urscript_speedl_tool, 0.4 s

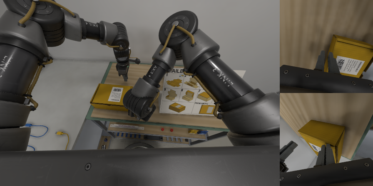R -72 494 284, -44 70 57, -6 61 -79, 2. L -96 464 453, 0 100 0, -10 0 -99, 11. Base. Head -1 54. Camera 605, 0 81 58, 100 0 0

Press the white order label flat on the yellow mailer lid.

speedl(in_tool([-0.010, -0.051, -0.075, -0.15, 0.00, 0.08]), a=5) # right
rq_move(207) # right
speedl(in_tool([-0.101, 0.087, -0.071, 0.00, 0.02, 0.01]), a=5) # left
rq_move(164) # left
set_base([0.000, 0.000, 0.000])
set_head([0.00, 0.00])
